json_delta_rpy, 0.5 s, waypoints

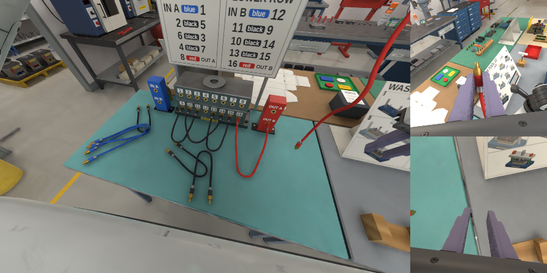R 440 -445 1029, 26 -13 -96, -44 -90 0, 30. L 506 -283 1431, 44 -80 -41, -88 -48 0, 15. Base. Head 10 52. Camera 144 13 1364, 61 11 -79, 17 -98 0

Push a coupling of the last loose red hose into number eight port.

{"right": {"position": {"x": 0.7, "y": -0.7, "z": -0.6}, "rotation": {"roll": 0.0, "pitch": 0.0, "yaw": 0.5}}, "left": {"position": {"x": 1.9, "y": -22.0, "z": 0.0}, "rotation": {"roll": 0.6, "pitch": 0.5, "yaw": 0.0}, "grip": 0.00}, "base": {"forward": -0.1, "left": 0.0, "turn_left": 0.0}, "head": {"pan": -0.5, "tilt": -0.9}}
